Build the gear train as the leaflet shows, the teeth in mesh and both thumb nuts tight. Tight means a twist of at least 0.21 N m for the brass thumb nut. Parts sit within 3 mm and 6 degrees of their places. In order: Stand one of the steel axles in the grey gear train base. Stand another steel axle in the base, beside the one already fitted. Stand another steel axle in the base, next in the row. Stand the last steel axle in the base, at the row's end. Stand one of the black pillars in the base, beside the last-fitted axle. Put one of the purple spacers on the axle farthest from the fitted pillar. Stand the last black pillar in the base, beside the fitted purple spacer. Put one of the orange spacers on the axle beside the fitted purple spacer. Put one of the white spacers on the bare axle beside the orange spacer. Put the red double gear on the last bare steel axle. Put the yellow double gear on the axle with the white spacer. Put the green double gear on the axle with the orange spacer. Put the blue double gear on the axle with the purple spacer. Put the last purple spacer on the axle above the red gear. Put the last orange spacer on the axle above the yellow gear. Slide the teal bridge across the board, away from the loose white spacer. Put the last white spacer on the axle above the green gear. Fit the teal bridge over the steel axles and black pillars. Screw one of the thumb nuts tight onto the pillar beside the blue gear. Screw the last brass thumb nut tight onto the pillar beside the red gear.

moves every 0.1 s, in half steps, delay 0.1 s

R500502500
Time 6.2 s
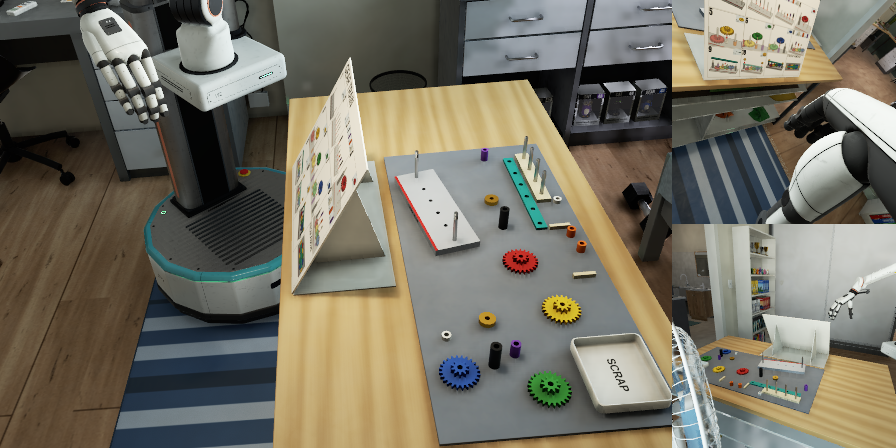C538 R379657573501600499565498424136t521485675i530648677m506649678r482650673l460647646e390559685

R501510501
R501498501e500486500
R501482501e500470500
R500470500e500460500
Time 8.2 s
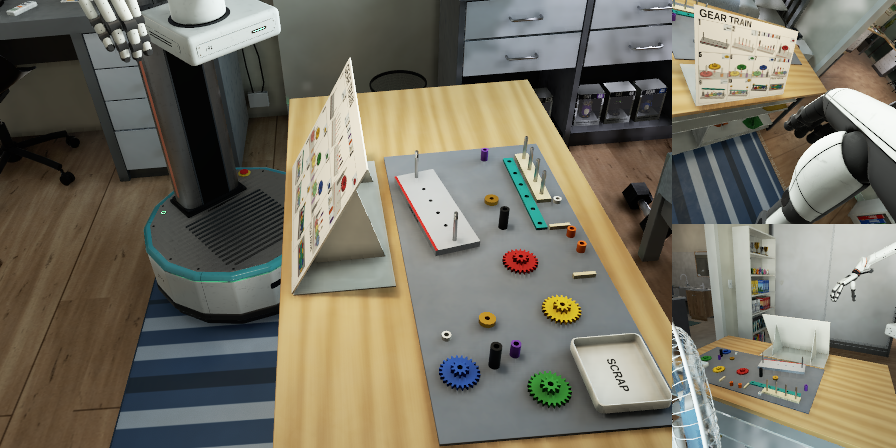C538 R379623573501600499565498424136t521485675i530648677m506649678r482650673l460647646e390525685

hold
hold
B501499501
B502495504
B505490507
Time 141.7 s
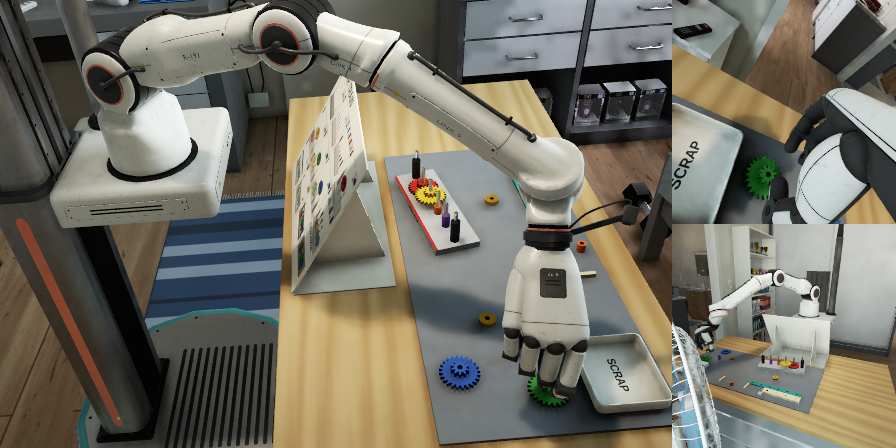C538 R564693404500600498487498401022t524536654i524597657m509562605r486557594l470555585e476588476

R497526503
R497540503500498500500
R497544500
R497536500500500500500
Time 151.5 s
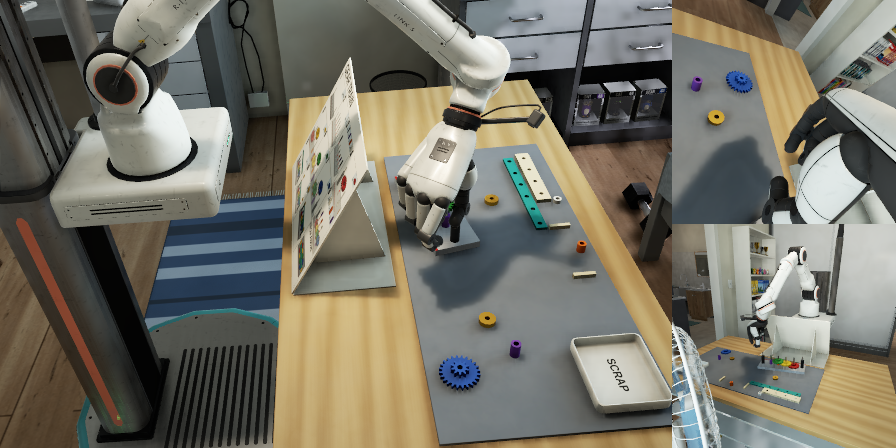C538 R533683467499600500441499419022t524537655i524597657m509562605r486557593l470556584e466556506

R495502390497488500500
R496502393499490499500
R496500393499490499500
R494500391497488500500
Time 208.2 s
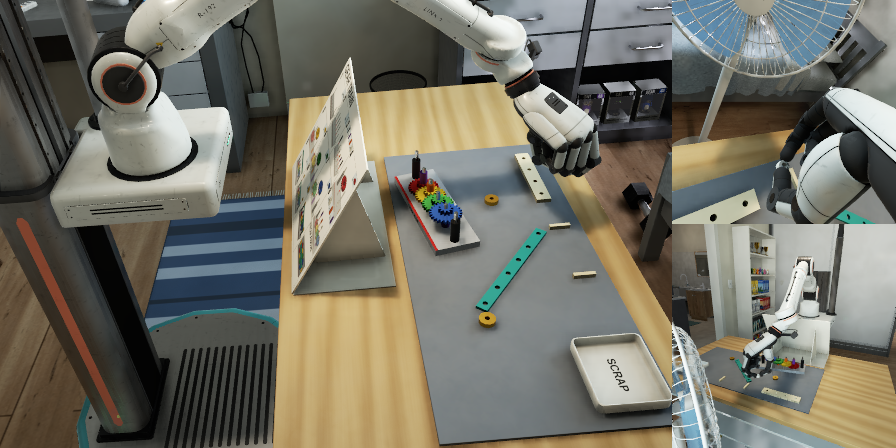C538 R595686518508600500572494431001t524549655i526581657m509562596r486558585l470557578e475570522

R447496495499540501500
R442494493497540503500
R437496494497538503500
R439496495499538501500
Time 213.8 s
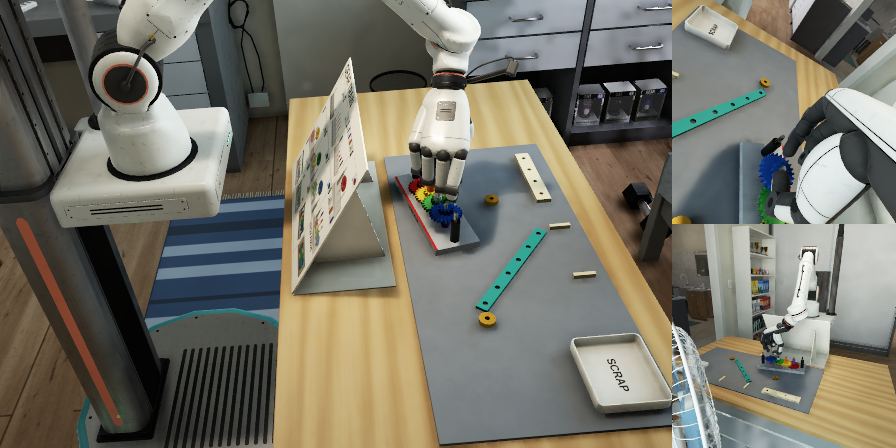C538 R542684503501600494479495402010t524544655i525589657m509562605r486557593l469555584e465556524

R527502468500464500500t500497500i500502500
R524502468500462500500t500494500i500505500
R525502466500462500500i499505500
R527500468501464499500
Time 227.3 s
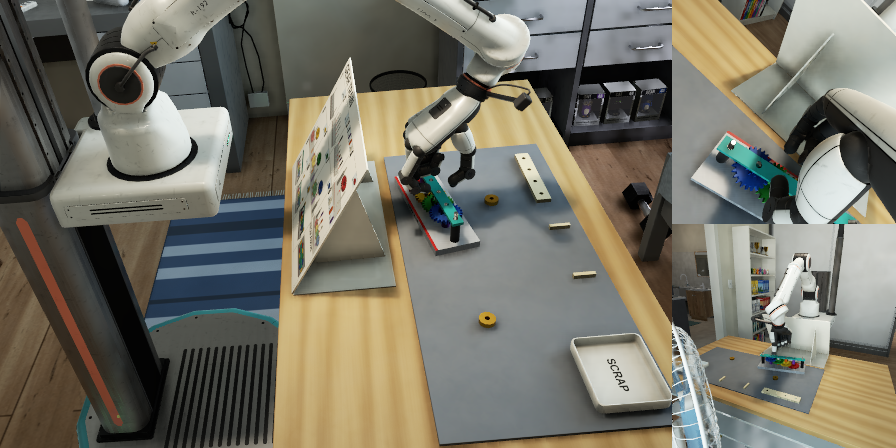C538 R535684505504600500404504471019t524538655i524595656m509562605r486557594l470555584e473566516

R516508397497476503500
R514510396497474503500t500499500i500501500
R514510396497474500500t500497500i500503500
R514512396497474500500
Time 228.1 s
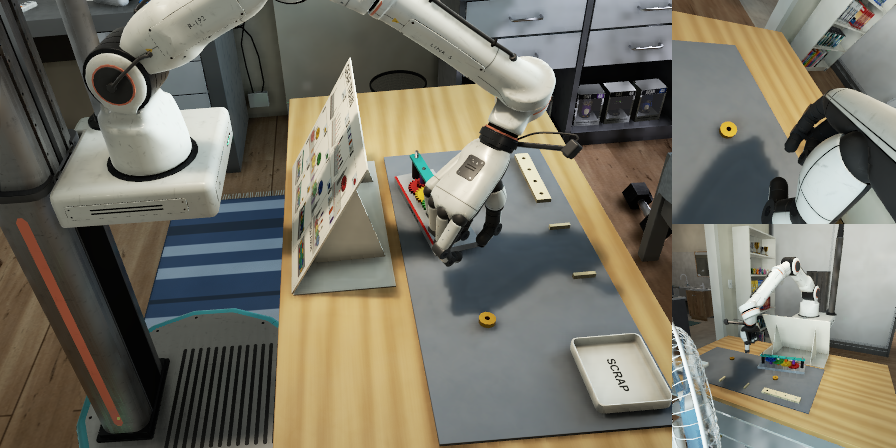C538 R543688458500600500425500434023t524535655i524598656m509562605r486557594l470555584e476572498

R514518405497476500500
R514526417497478500500
R509532446497486500500
R505534474
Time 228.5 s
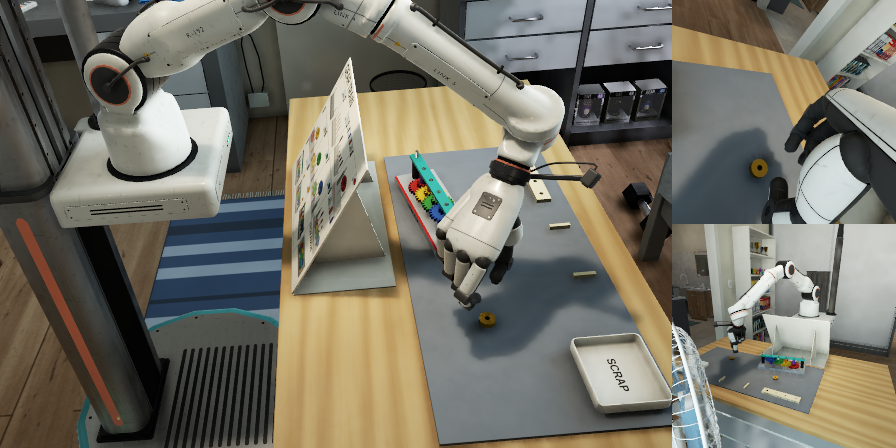C538 R546693441498600500435499424023t524535655i524598656m509562605r486557594l470555584e477578491

R501526493497498497500
hold
hold
R499500501
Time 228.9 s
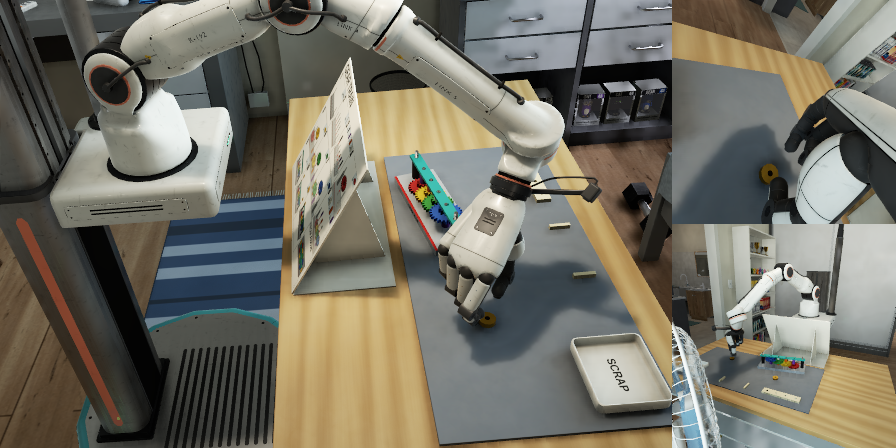C538 R547696440499600499436499423023t524535655i524598656m509562605r486557594l470555584e478579490

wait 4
R499502501
hold
hold
hold
R499510501
R497522503
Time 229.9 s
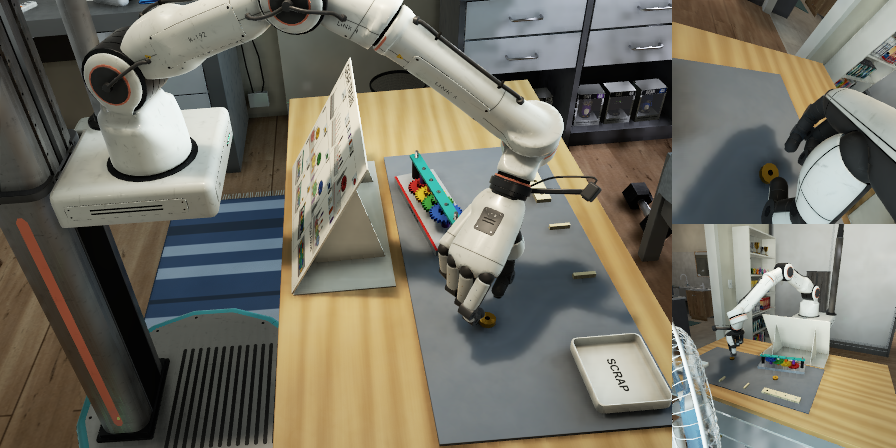C538 R547696440499600499436499423023t524535655i524598656m509562605r486557594l470555584e478579491

R497536503
R497542500
R497538500
R497528500t500505500i500497500
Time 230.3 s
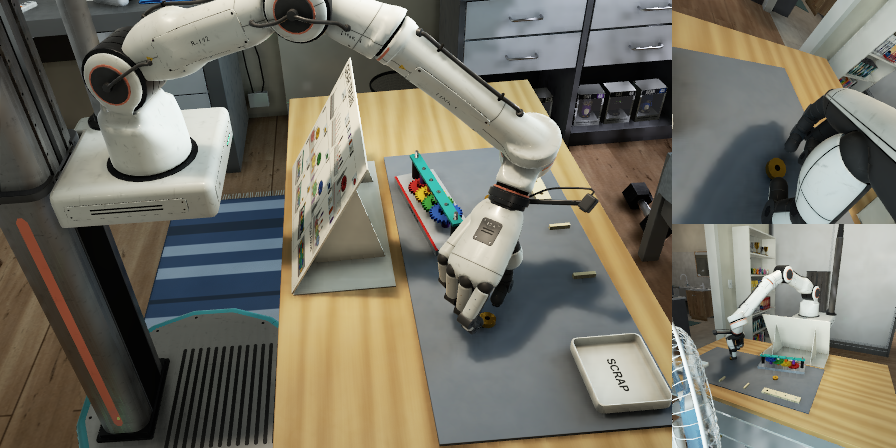C538 R546704440499600499436498423023t524535655i524598656m509562605r486557594l470555584e480584490

R499514501t500507500i500495500
R499506501i500495500
Ri500495500
Ri500495500
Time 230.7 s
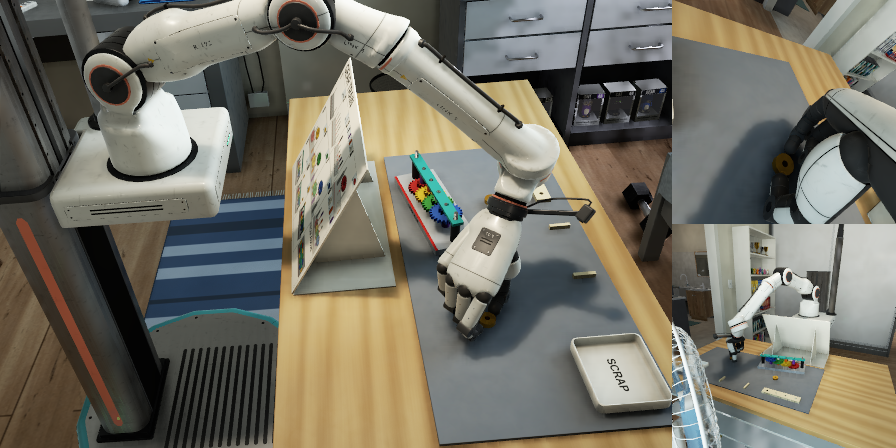C538 R546707440499600499436498423016t524541655i524594656m509562605r486557594l470555584e480585490

Ri500495500
Rt500502500i500495500
Rt500499499i500499499
Rt501501498i501497498m500500498r500500498l500500498
Rt501504498i501495498m500499495r500500496l501500496
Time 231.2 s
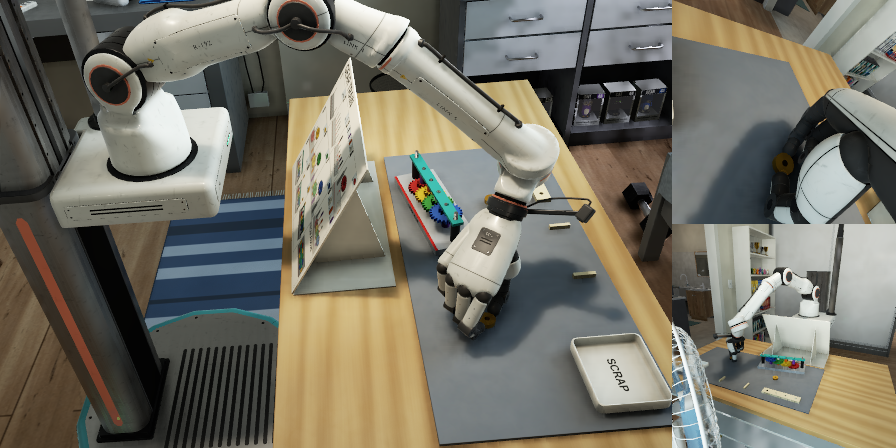C538 R546707440499600499436499423013t524542655i525590656m509562605r486557594l470555584e480586490

Rt500503499i500497499r500500496
Ri500498500m500500495r500500496l501501496
Rt500502500m500500495r500500496l500501496
Rr500500496
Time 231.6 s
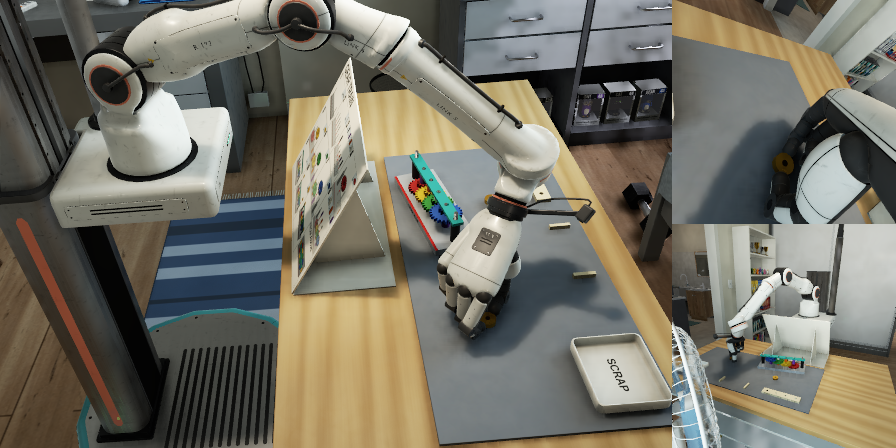C538 R546707440499600499436499423011t524542654i525589656m509561600r486557589l470556580e480586490

Rm500501497r500501497l500501498
hold
Rr499502498l500501499
hold
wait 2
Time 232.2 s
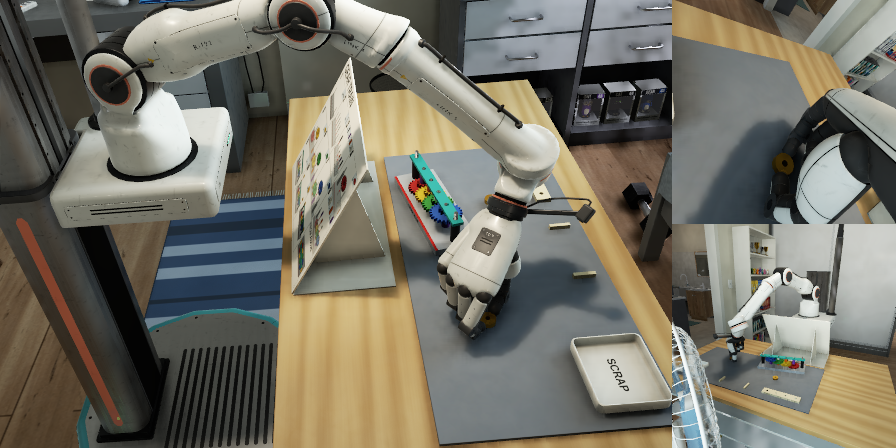C538 R546707440499600499436499423012t524542654i525589656m509563595r486559584l469558576e480585490

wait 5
R497482500
R496464504500502500500
R494452533500506500500t501504499i501497499
R491454565500512500500i501496499m500500499r500501499l501500499
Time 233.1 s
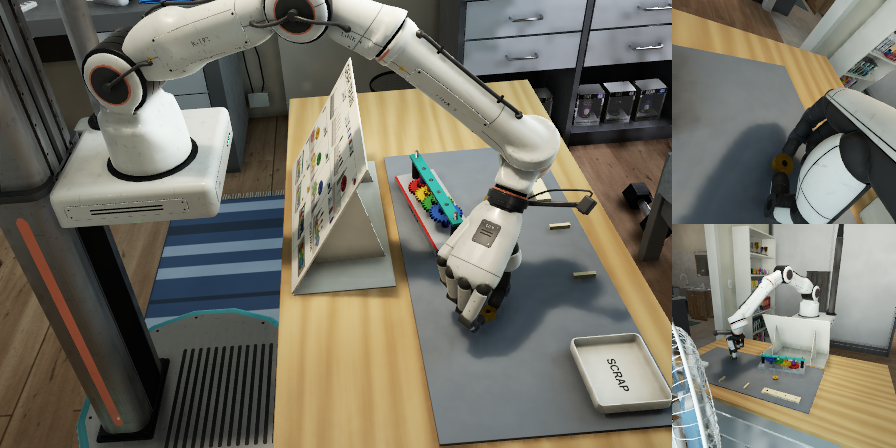C538 R546702441499600499435499424012t524542654i525589656m509563595r486559584l469558576e479583490

R490454588500516500500t501505499m500501497r500501498l501501498
R488458595499518501500i500495498m500501496r500501497l500501497
R486460598500518503500t500506498i500494497r500501497
R484460597501518501500i501493497m500500498
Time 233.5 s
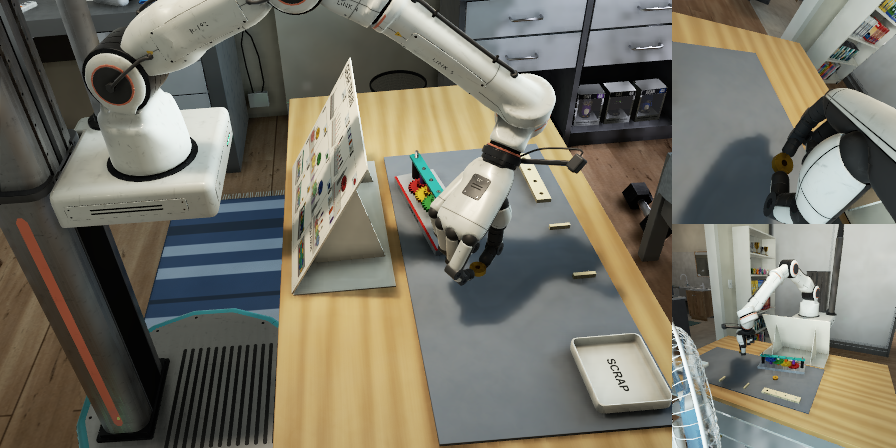C538 R544692460499600498427498432012t525543655i525589657m509564591r486560582l469559574e477575498

R483460596501518501500m500500498r500501498
R486460595501518501500t500506498
R487464594501516501500
R486474583503514503500
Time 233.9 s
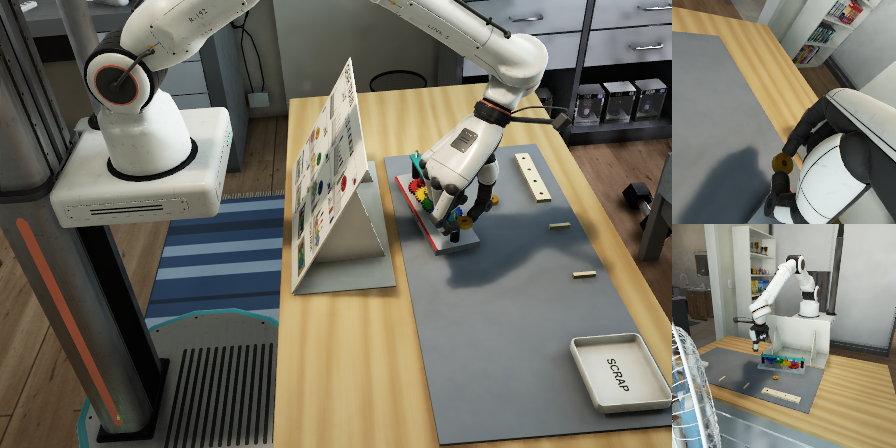C538 R541683480499600498418498442011t524543654i525588656m509564589r486561580l469559573e475569507

R491500554504510501500
R495522526503506500500
R496524510
Rt501505498i501495498l501501499
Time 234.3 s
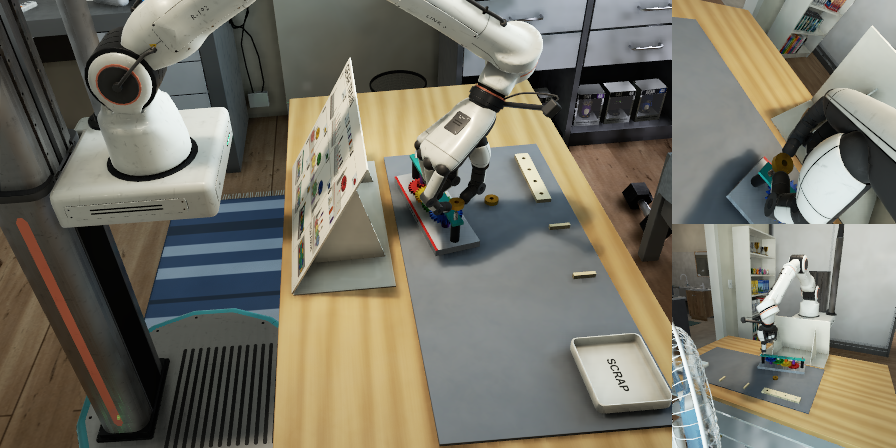C538 R540683491499600499415499448011t524543655i525588656m509564589r486561580l469559573e475568512

Rt501506498i501494498
Rt501504499i501496499
Rt500503499i500497499m500500502r500500501l501499501
Rm500500503r500499502l501499503
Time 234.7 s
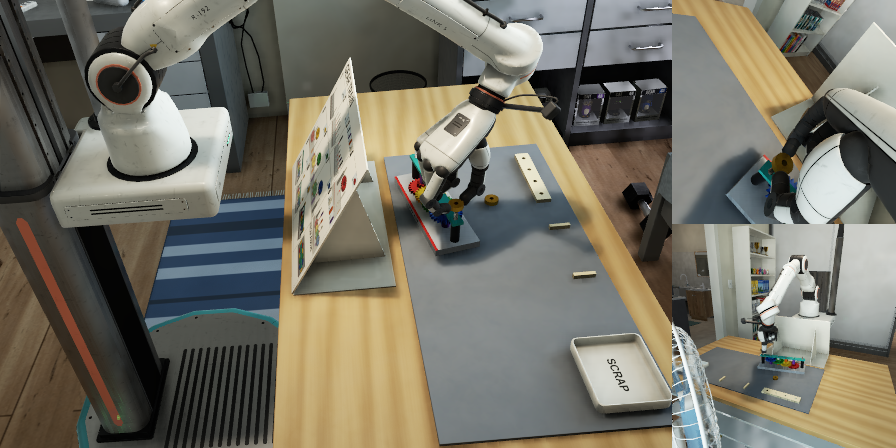C538 R540683491499600500415499448012t524543655i525588657m509564589r486561579l469560572e475568512

Rm500499504r500499503l501498503
R497500497
hold
hold
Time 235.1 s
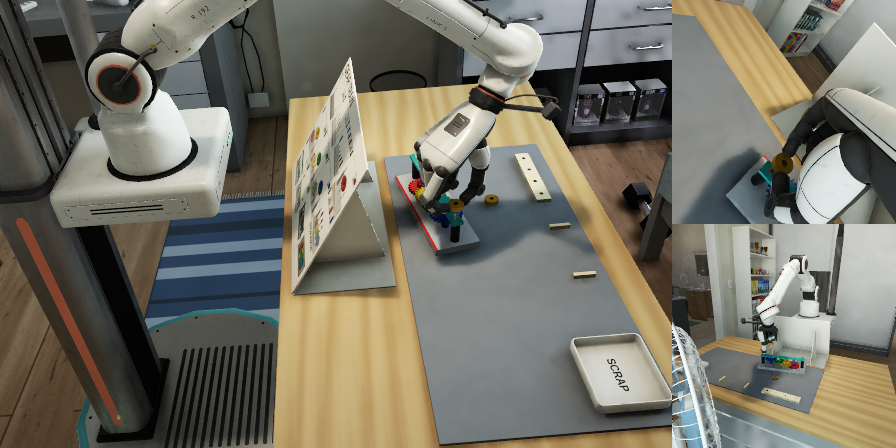C538 R539683491499600500415499448011t524543655i525589657m509563593r486560583l470558575e475568512

Rt501503499m500500501r499500501l500500501
hold
R499502501499500501500
R500506503497500503500
R500508503497500503500
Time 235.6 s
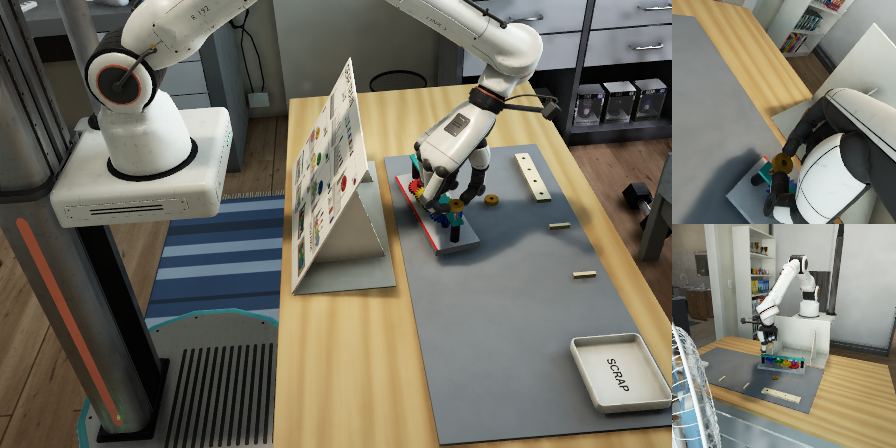C538 R539683491498600499415498448012t525543655i525588657m509563594r485560584l469558576e475569512

R499510501
R497508500
R497508500
R499508501
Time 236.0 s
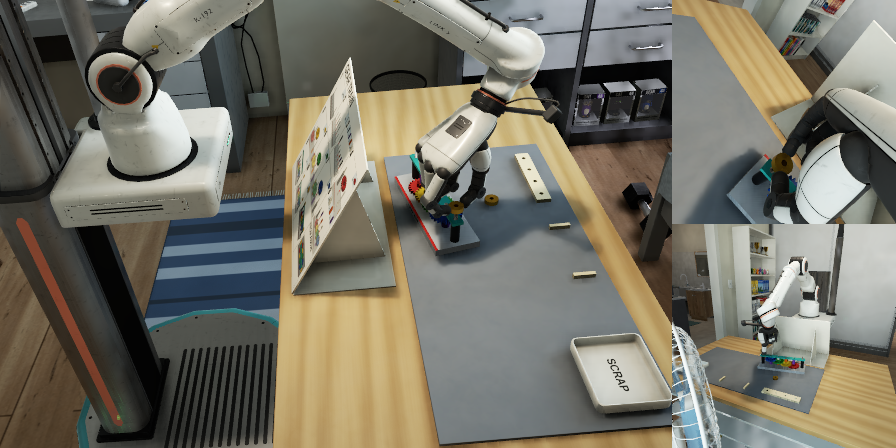C538 R540685491497600498415496448012t525543655i525588657m509563594r485560584l469558576e476571512

R500508500
R499510499
R499510499
R499508499
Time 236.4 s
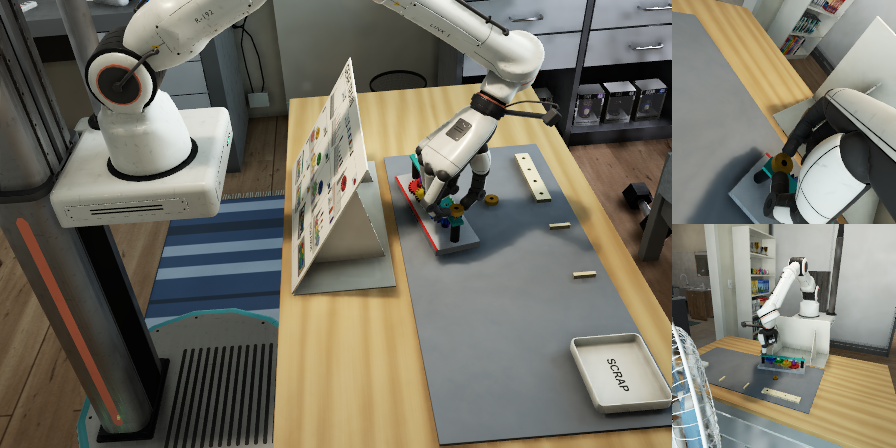C538 R540687491497600498415496448012t525543655i525588657m509563594r485560584l469558576e477572512

R499508499
R497508500t500501499i500498499
R497506500t499500500i500499500
R497504500t500499500i500501500
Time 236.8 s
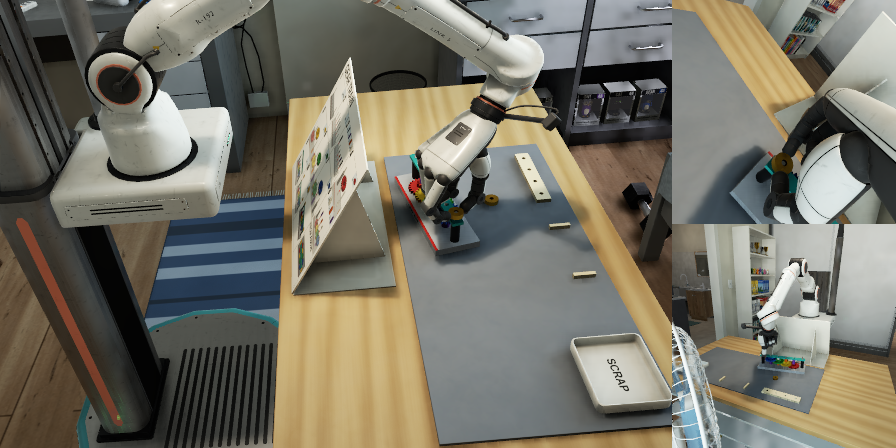C538 R540689491497600498415496448012t525543654i525589657m509563594r485560584l469558576e477573512

Rt500498500i500502500
hold
hold
Rt500501500i500501500m500500502r500499502l500499502
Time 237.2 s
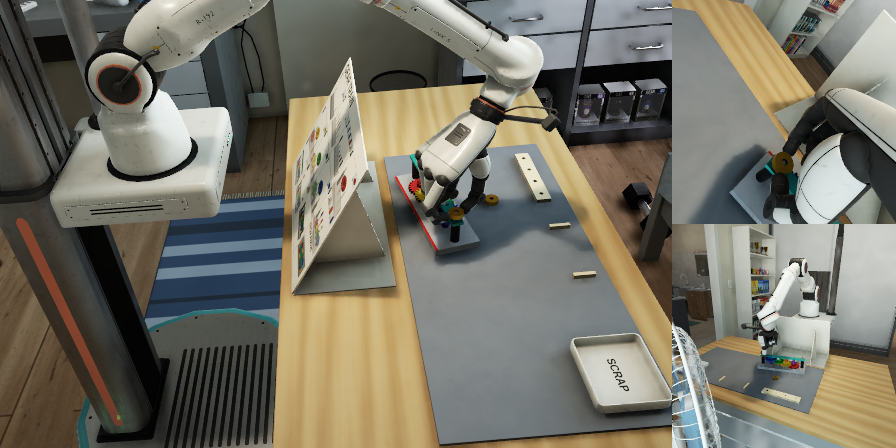C538 R540689491497600498415497448015t525541654i525591657m509563594r485560584l469558576e477573512

R501502493m500499506l501498504
R509504481501500499500m500499508r500500503l501498504
R518504481503500497500m500500507r500500503l501498504
R526504489r500500503l501500502
R517502502m500500502r500500503l501500503
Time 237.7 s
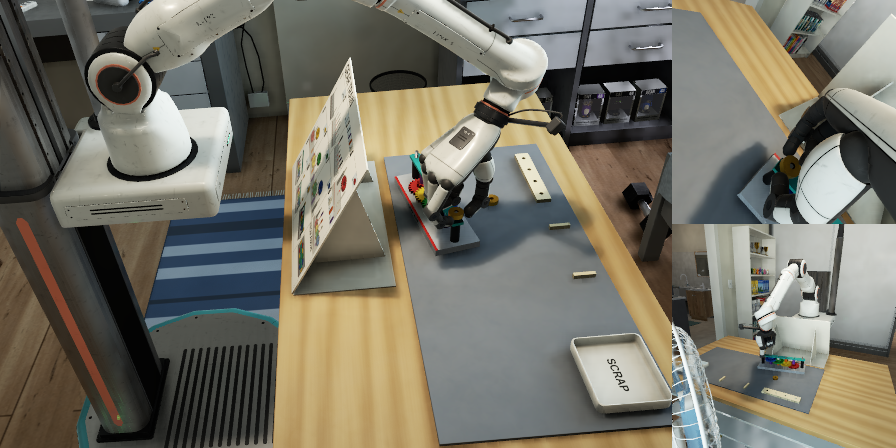C538 R542689488498600499415498448014t525542654i525591657m509562602r486559587l469555580e478574511

R493502513m500500502r500500503
R477502519r500500503l500500502
R476502526r500499502
R486500530
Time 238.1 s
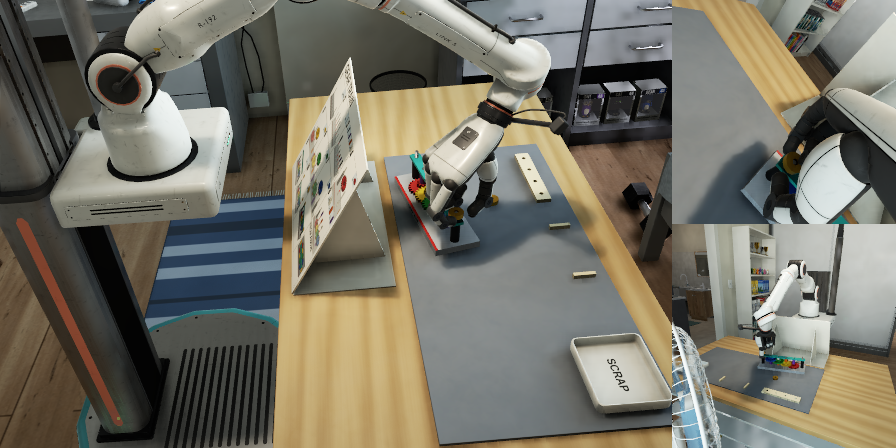C538 R542690490498600499415498448014t525542654i525593657m509562605r486559591l470555583e478574511

R494500536r500499501
R484500520i500497499r500499501
R458500489i500496498
R459500471i500498499
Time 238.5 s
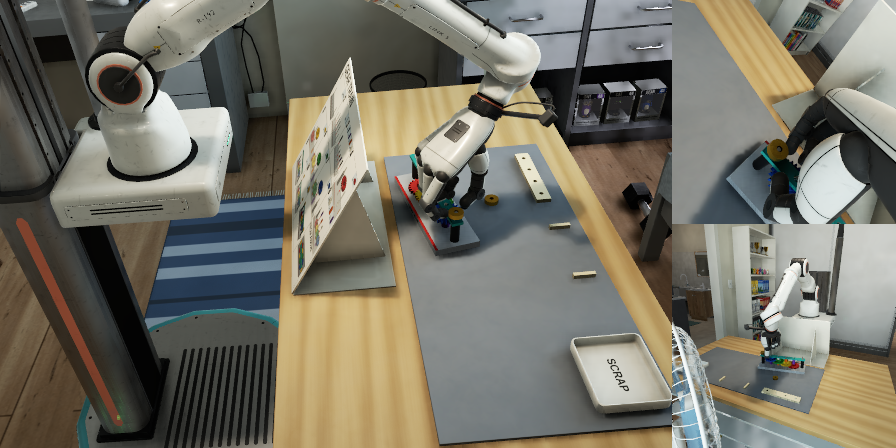C538 R539690495499600499415498448014t525542654i525591657m509562605r486557593l469555584e475570514

R492498473i500501500l501500501
R519500479r500500501
R523502472t503503499
R513502466t504504499
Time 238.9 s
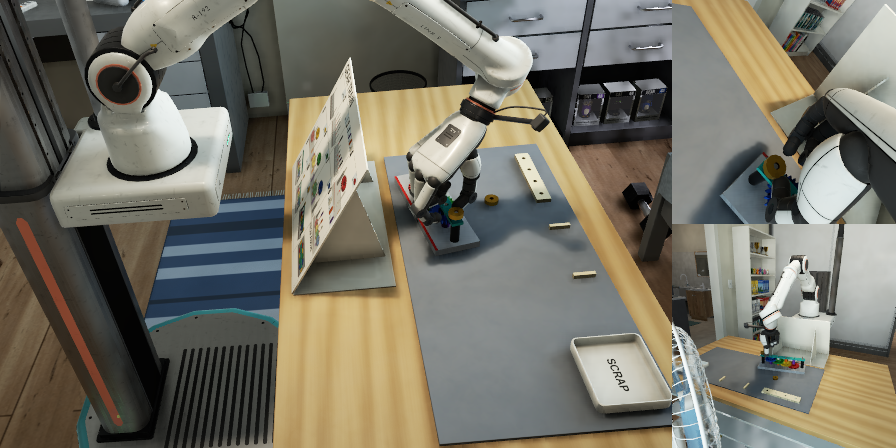C538 R537689491499600499415498447017t521539655i525591656m509562605r486557593l470555584e475569512

R501500460t505506498
R510502477t504509498
R536504508
R537504528t500506498
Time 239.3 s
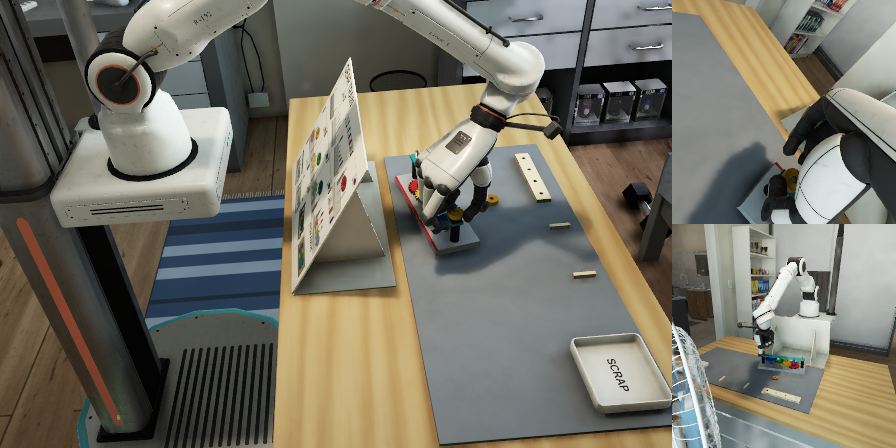C538 R540689485498600499415498448015t526541655i525592656m509562605r486557594l470555585e477572509

R504502525t499499500
R478502521t498497501
R474502525
R484502532i500499500
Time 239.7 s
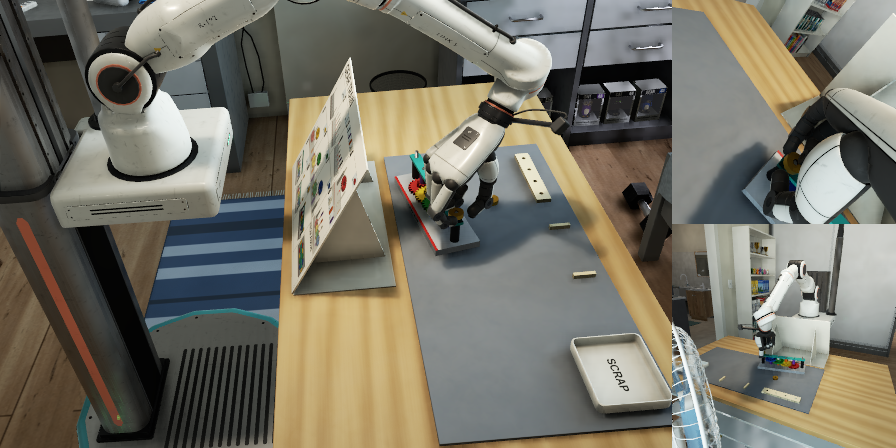C538 R543690490498600499415498448013t526544654i525593656m509562605r486557594l470555585e478575511

R494500536i500497500
R484500523
R457502493i500496499
R458502472
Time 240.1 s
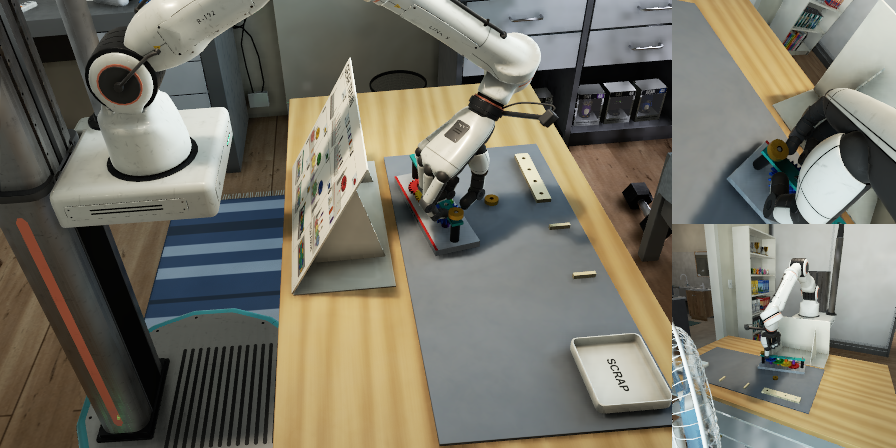C538 R539690496498600499415498448014t525542655i525591657m509562605r486557594l470555585e476570514

R493500472i500500499
R519500479i500501500
R524502474
R514502464t504503499
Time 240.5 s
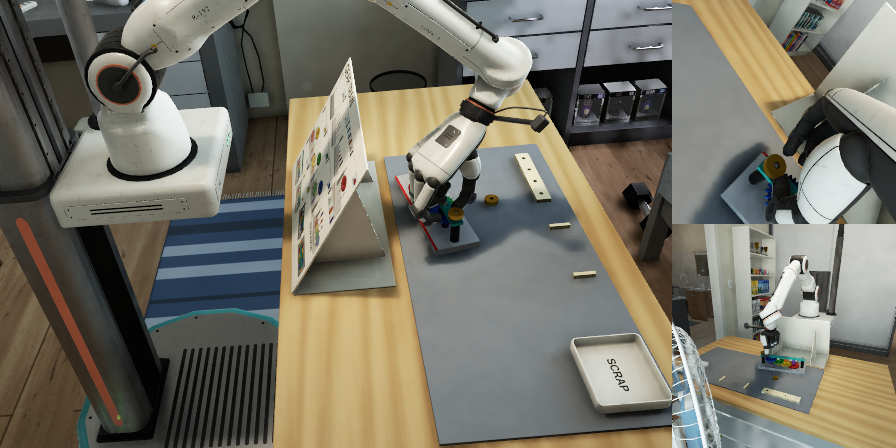C538 R537690492499600499415498447016t521540655i525591656m509562605r486557594l470555585e475570512

R501500457t505505499
R510502474t505507498
R537502507t502509497
R539502528t501506498
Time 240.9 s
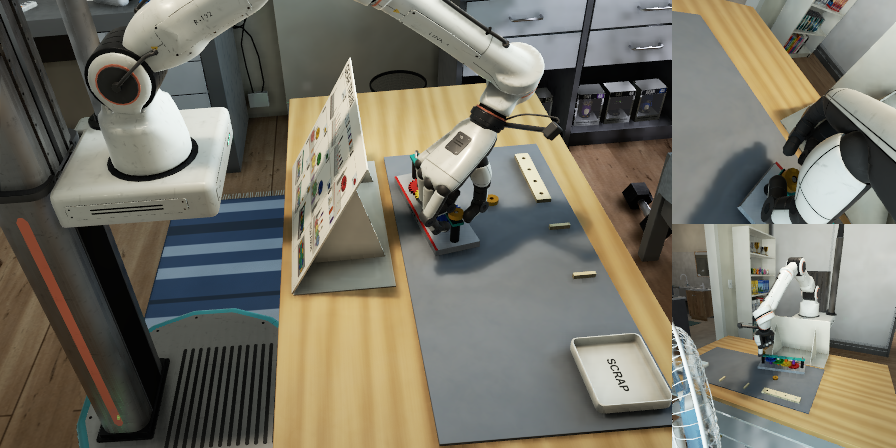C538 R540690485498600499415498448016t526540655i525592656m509562605r486557594l470555585e477572509

R505502527t499500500
R477500522t498498501
R473498527t498497501
R483498533
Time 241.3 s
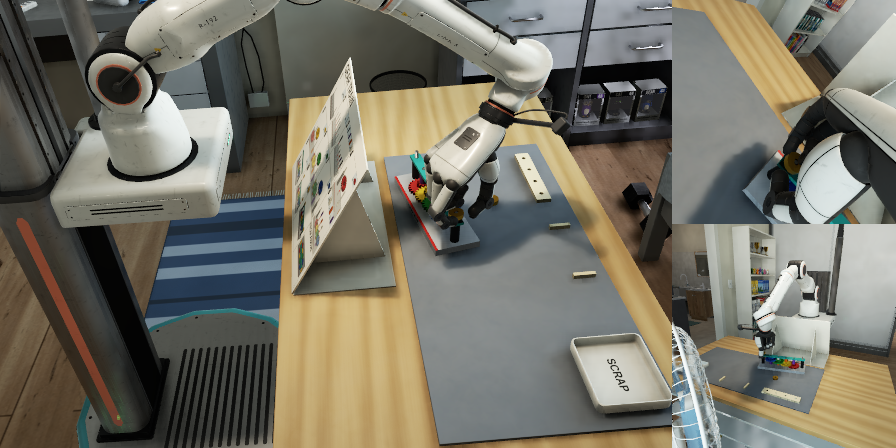C538 R543690490498600499415498448013t526544654i525593657m509562605r486557594l470555585e478575511

R493500537i500497499
R485500522
R461500492i500496499
R461498472i500499500
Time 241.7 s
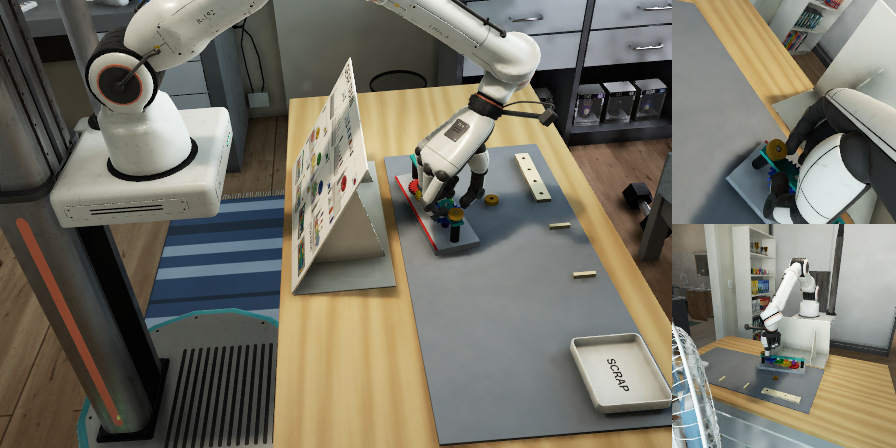C538 R540689496498600499415498448014t525542655i524592657m509562605r486557594l470555585e477572514

R490500472
R519500477
R523502472
R513502466t504503499
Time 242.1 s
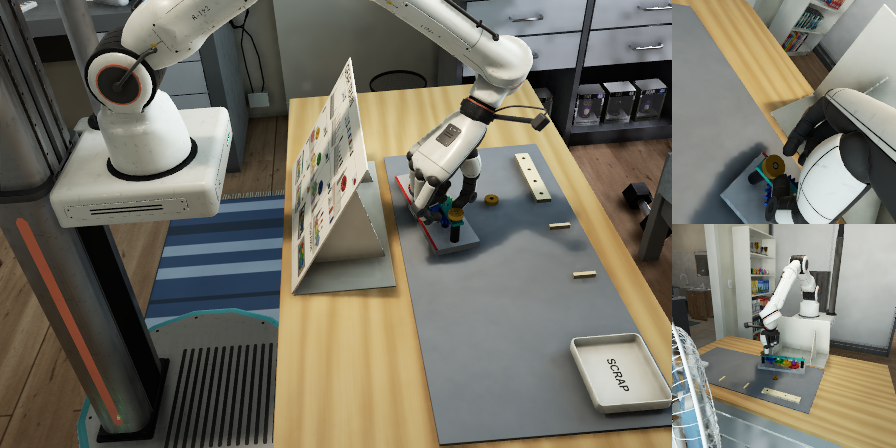C538 R537689492499600499415498447016t521540655i524591657m509562605r486557594l470555585e475569512

R501502460t504505499
R510504477t504507498
R536504508t502508498
R537502528t501505498
